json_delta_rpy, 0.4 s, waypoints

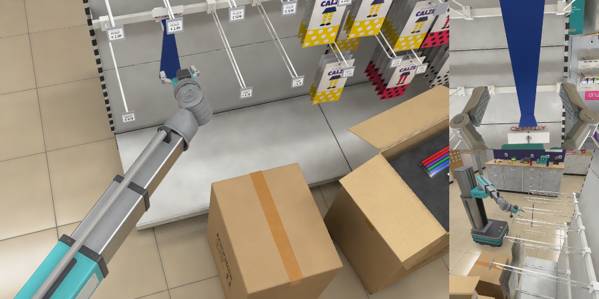R 765 -551 1052, 94 0 -34, 0 100 0, 70. Camera -122 -340 2102, 49 -21 -84, -29 -95 7

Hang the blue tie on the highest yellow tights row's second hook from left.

{"arm": {"position": {"x": -70.4, "y": 0.7, "z": -0.1}, "rotation": {"roll": 0.0, "pitch": -0.2, "yaw": 0.0}}}
